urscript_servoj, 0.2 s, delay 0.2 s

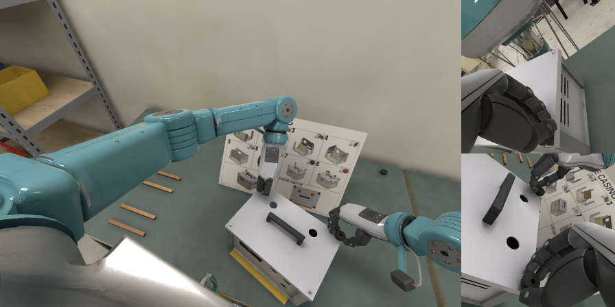R joints 38 44 -56 116 54 -61 0, 396 -111 1007, 0 0 -100, 54 84 0, 19, tips 14 29 125, 24 62 125, 7 63 125. L joints 67 13 -72 52 95 -105 -120, 439 115 1006, -1 0 -100, 94 34 0, 1, tips 24 -43 121, 23 -57 124, 6 -61 125. Torso joints 459. Base. Head 28 48. Camera 96 38 1515, 59 32 -74, 47 -88 0
servoj([0.6716, 0.7606, -0.9777, 2.0191, 0.9377, -1.0591, 0.0085]) # right
rq_move(204) # right
set_thumb([0.014, 0.029, 0.125]) # right
set_index([0.024, 0.062, 0.125]) # right
set_middle([0.007, 0.063, 0.125]) # right
servoj([1.1701, 0.2231, -1.2539, 0.9150, 1.6570, -1.8254, -2.0972]) # left
rq_move(252) # left
set_thumb([0.024, -0.043, 0.121]) # left
set_index([0.023, -0.057, 0.124]) # left
set_middle([0.006, -0.061, 0.125]) # left
set_torso([0.459])
set_base([0.000, 0.000, 0.0000])
set_head([0.4918, 0.8309])

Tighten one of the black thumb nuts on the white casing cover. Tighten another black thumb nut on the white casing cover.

servoj([0.6726, 0.7600, -0.9782, 2.0171, 0.9413, -1.0582, 0.0048]) # right
rq_move(187) # right
set_thumb([0.014, 0.025, 0.124]) # right
set_index([0.024, 0.065, 0.126]) # right
set_middle([0.007, 0.067, 0.125]) # right
servoj([1.1740, 0.2145, -1.2535, 0.9046, 1.6568, -1.8229, -2.1039]) # left
rq_move(166) # left
set_thumb([0.012, -0.019, 0.124]) # left
set_index([0.024, -0.068, 0.125]) # left
set_middle([0.006, -0.069, 0.126]) # left
set_base([0.000, 0.000, -0.0003])
